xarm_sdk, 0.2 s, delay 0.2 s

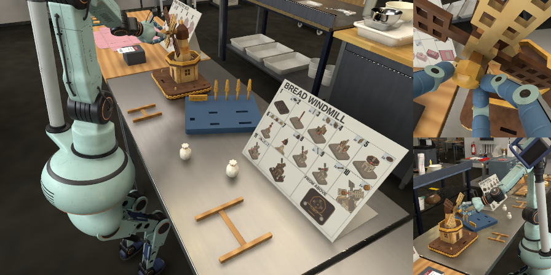R 430 180 258, 89 13 -44, -27 -64 -72, 20, tips 0 -41 146, 6 2 148, -6 2 148. Base. Camera -358 -878 690, 56 55 -61, 70 -71 0
arm.set_servo_cartesian([430.1, 180.2, 258.1, -121.4, -32.0, -63.6])
arm.set_gripper_position(120)
arm.move_thumb(0.0, -40.9, 146.0)
arm.move_index(6.3, 2.2, 147.5)
arm.move_middle(-6.2, 1.9, 147.7)
base.move(0.0, 0.0, 0.0)

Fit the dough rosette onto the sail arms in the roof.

arm.set_servo_cartesian([436.9, 177.8, 258.0, -121.1, -32.1, -63.8])
arm.set_gripper_position(30)
arm.move_thumb(0.0, -39.9, 145.8)
arm.move_index(1.6, 1.0, 144.7)
arm.move_middle(-0.6, 0.6, 145.1)
base.move(0.1, 0.2, 0.0)
